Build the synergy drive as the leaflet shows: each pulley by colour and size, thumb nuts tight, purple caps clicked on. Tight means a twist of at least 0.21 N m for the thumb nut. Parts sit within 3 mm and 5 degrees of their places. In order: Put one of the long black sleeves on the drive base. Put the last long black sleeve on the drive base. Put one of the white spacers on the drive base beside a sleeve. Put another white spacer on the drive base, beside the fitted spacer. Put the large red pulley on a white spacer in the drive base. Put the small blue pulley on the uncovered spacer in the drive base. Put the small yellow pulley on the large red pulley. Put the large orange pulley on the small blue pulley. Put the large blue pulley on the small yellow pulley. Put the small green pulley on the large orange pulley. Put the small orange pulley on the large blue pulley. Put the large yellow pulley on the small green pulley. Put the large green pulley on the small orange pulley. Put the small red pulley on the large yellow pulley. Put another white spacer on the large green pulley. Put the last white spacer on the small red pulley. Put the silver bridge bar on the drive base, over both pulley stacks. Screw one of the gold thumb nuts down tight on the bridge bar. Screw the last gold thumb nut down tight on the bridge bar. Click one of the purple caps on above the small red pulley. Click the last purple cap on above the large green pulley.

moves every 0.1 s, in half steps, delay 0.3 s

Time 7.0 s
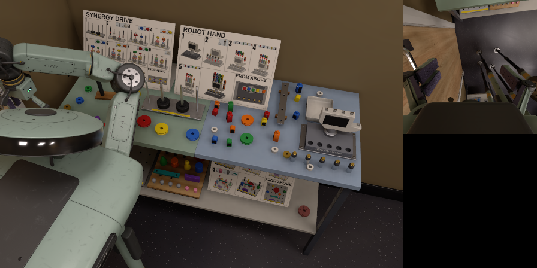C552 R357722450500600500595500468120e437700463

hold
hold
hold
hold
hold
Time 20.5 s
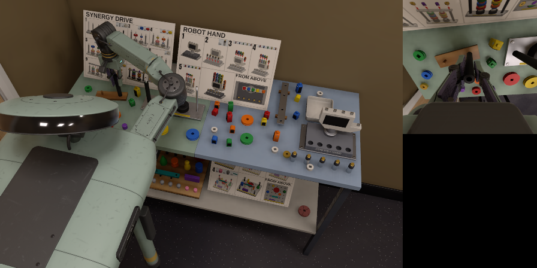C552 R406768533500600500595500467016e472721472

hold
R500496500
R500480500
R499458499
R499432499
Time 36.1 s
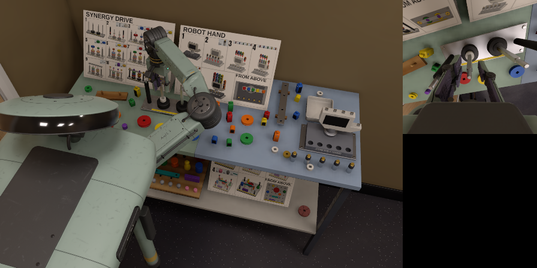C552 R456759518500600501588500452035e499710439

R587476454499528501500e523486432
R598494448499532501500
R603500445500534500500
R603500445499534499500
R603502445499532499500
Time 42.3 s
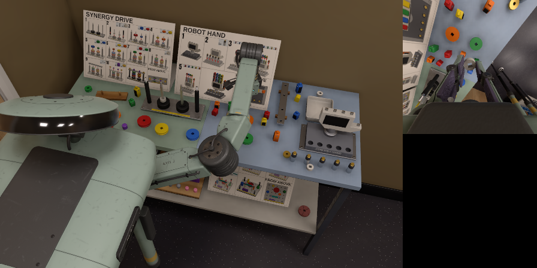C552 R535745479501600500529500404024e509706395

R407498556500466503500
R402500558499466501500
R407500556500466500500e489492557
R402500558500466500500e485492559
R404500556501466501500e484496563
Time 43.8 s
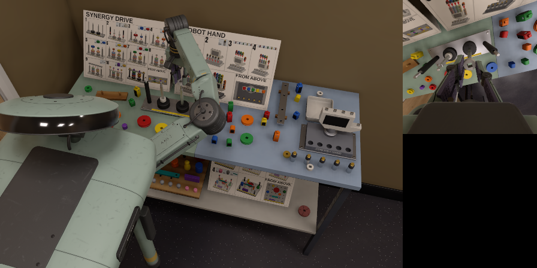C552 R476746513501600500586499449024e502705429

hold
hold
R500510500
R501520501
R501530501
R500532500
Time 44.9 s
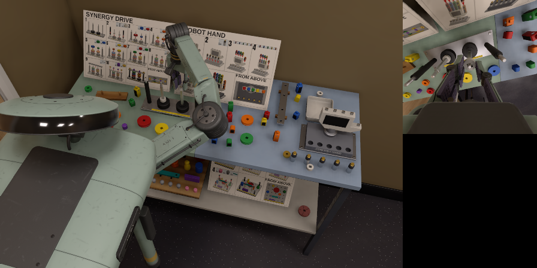C552 R477755513500600501586500449024e504709428

R500574500
R500554500
R500532500
R500514500e500500500
hold
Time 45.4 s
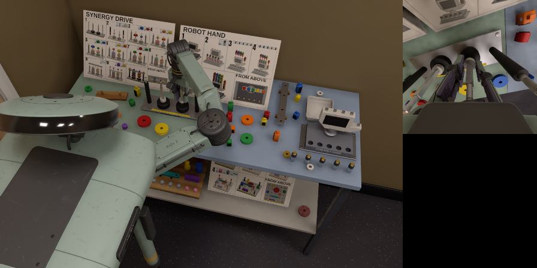C552 R477773513500600500586500449024e507717428

hold
R500500500
R500500500500500500511
hold
R500498500
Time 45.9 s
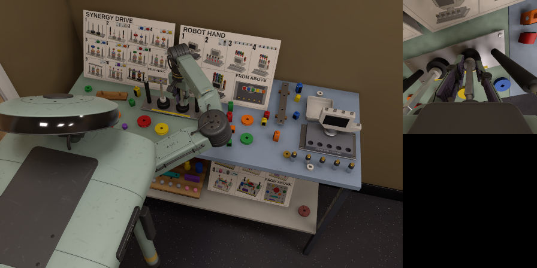C552 R477776513500600501586500449024e508718428

hold
R500494500
R500478500500502500500
R500458500500506500500
R500432500500512500500
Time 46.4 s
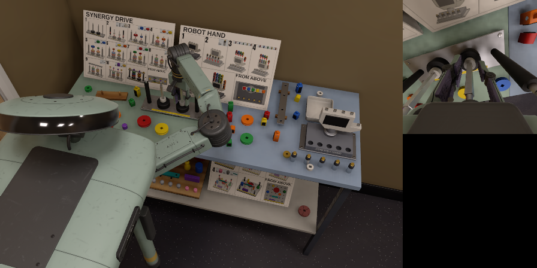C552 R477776513500600500586500449035e508718428

R499410499500516500500
R494396497500520500500
R484398494500522500500
R467420486497522500500
R445446477497524500500e486472501
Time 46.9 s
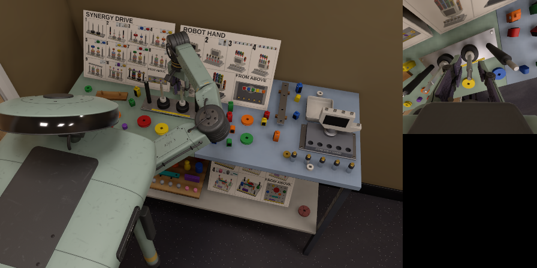C552 R476760513500600501581500441035e506712427

R423484466500524500500e497496503
R407512460500522500500
R403530458499520501500e502512510
R401536457499520501500e501520520
R407546460499520501500e500518521
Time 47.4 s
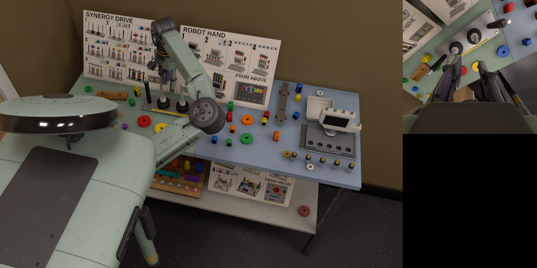C552 R463746507501600501567500426035e502703427

R417558463499522501500e500526527
R439572475499520501500e507544531
R461582484499518501500e510546525
R484566494499514501500
R494546497501510501500
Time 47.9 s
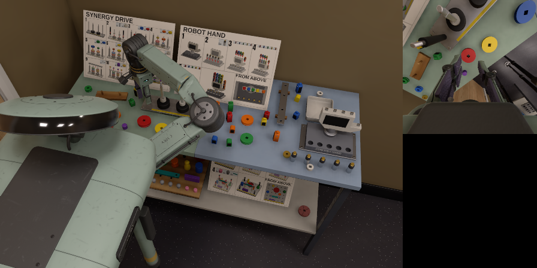C552 R440757497501600500552499414035e501707432

R499522499
R500508500
hold
hold
hold
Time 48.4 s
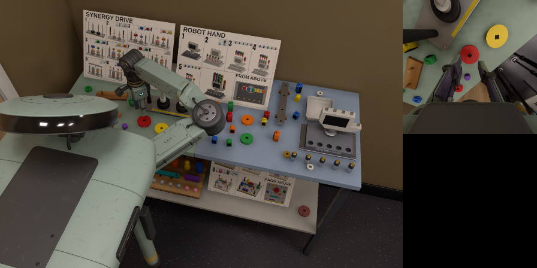C552 R436770495500600500544500410035e503714435

R500508500500500500535
R500516500
R500520500
R500522500
R499524501
R499526501499500501500
R500530500
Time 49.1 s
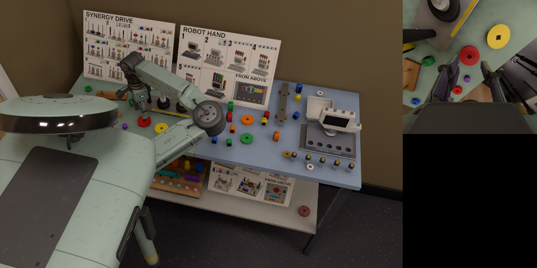C552 R436773495500600500544500410051e503715435

R501532499
R500532500
R500532500
R500532500
R501532499
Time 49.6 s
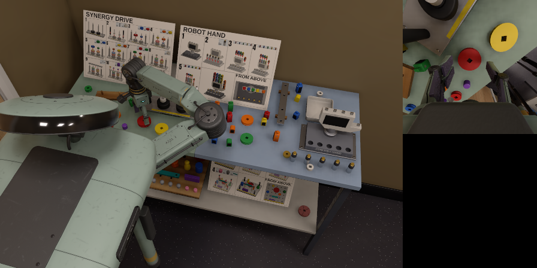C552 R436781495500600499544499410070e504719436

R500520500
hold
hold
R500500500
R500500500500500500460
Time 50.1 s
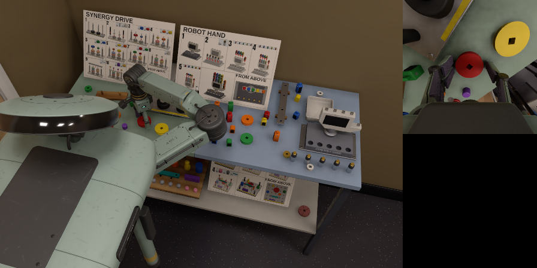C552 R436788495500600499544500410070e505722437

R500500500500500500460
R500500500500500500460
R500500500500500500460
R500500500500500500460
R500500500500500500490
R500500500500500500490
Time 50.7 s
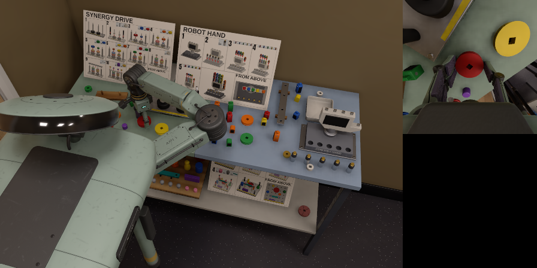C552 R436787495500600499544500410057e505722437

R500500500500500500490
R500498500
R500482500
R500462500
R500438500
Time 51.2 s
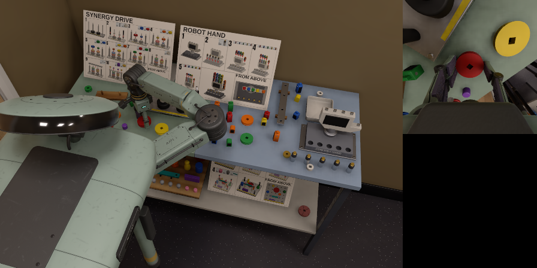C552 R436787495500600499544500410056e505722437

R501418501
R501404501
R501400501
R503398506
R508400512
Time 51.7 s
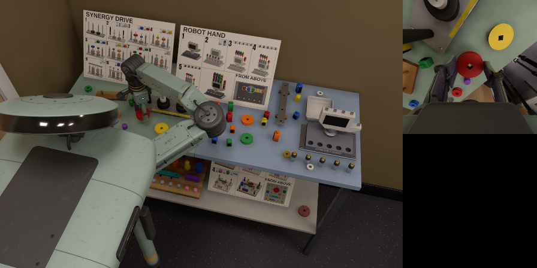C552 R437773496500600500544500410056e504717435

R523410529
R539426546
R554454562
R563476573501502499500
R562498572
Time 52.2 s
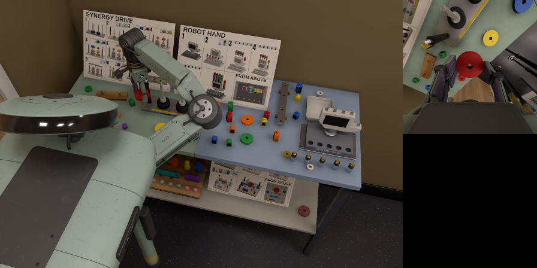C552 R440748499499600499544500410056e500707434

R554508562501502499500
R539518543
R520524523
R508518510
hold
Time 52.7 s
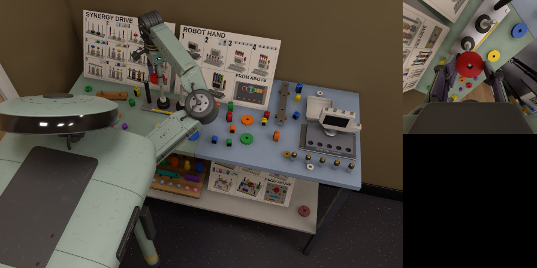C552 R454744516499600499543499410056e497708440

R500500500
hold
hold
hold
hold
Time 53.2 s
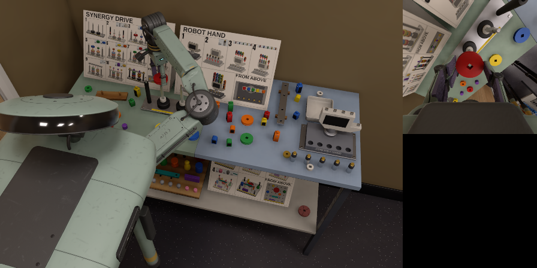C552 R456747518500600500543500410056e498709441

R500510500
R499520499
R499526499
R499528499
R500534500
R501542501
R500556500
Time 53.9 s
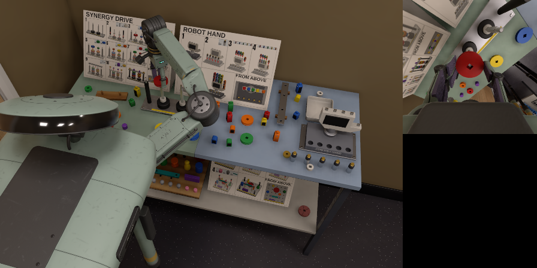C552 R456751518500600500543500410056e498711441

R501568499
R501572499
R500564500
R500550500
R500532500
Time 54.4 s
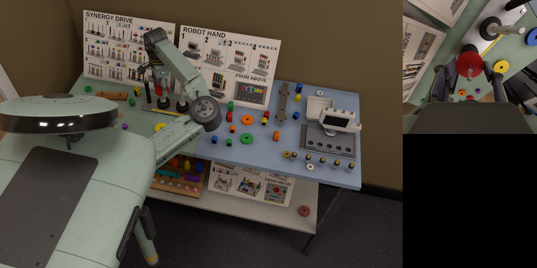C552 R456765518500600500543500410056e501717441

R501514499
hold
hold
R500498500500502500510
hold
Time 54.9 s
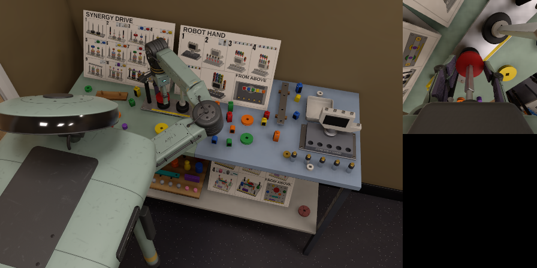C552 R456774518500600500543500410056e502722441

hold
R500494500
R500478500
R500456500
R500428500
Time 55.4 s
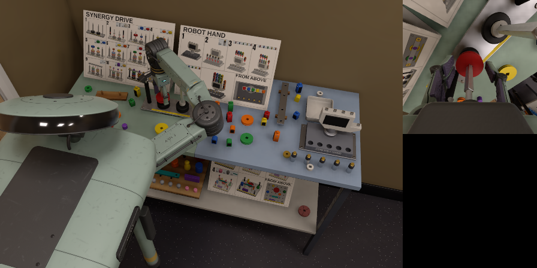C552 R456774518500600500542500409067e503722441

R497406500
R487396502
R472404501
R444430506499498499500
R418464507e457468536
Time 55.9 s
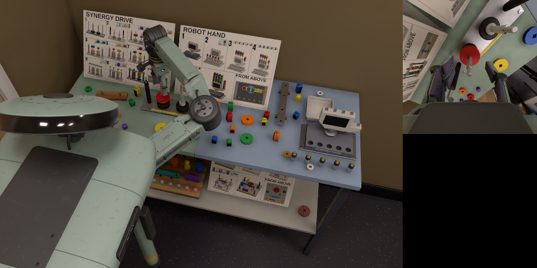C552 R455758518500600500542500409067e500715441

R400498510e456480543
R396520511
R391532510
R393534508
R393534508
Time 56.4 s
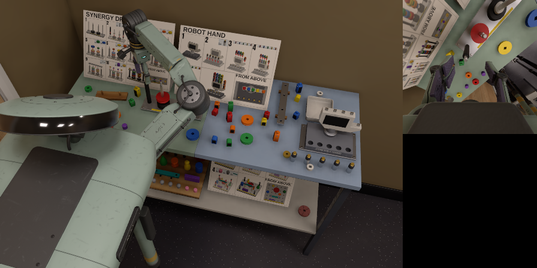C552 R437746520501600500543499410067e491706448

R391532510
R394532510501498501500
R394532510
R391532510
R391532510
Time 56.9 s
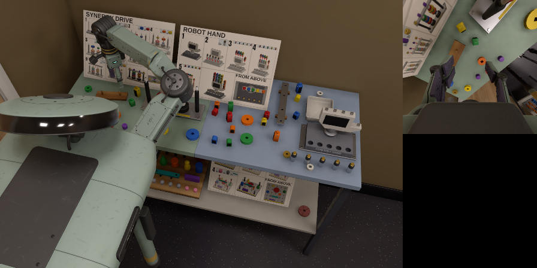C552 R409755522501600499543499410067e477707462

R393532508
R391532510
R397530510
R408528509
R432522506
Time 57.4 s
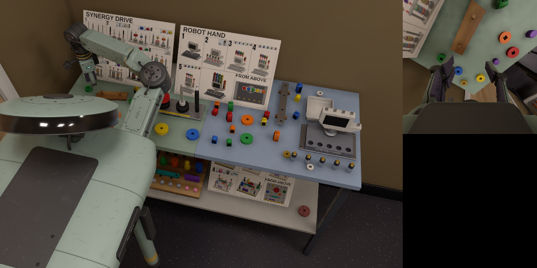C552 R381763525501600499543499410067e458710475

R453514504
R479506503
hold
hold
hold
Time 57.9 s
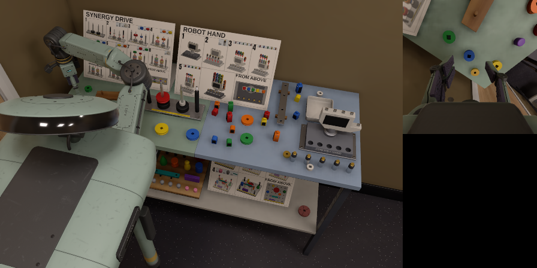C552 R362769526501600500543499410067e441714481

hold
R500522500500498500479
R499544499501498501500
R500568500
R500576500
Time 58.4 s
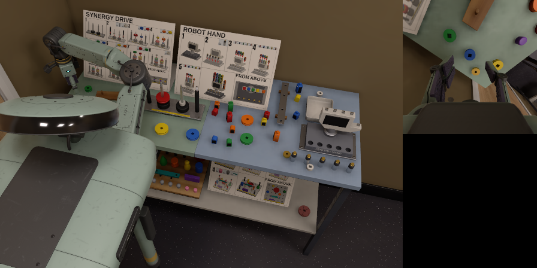C552 R362769526500600500543500410067e440714482

R500566500
R497544500
R500520500
hold
hold
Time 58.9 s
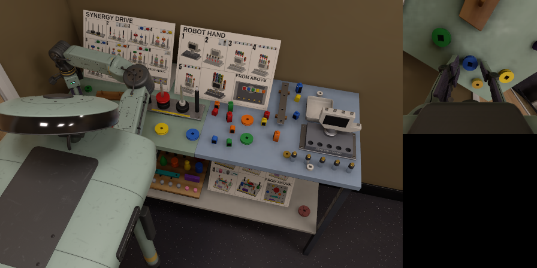C552 R362785526500600500544500410046e442721483

R500500500
R500500500500500500460
R500500500500500500460
R500500500500500500460
R499500499500500500460
R499500499500500500465
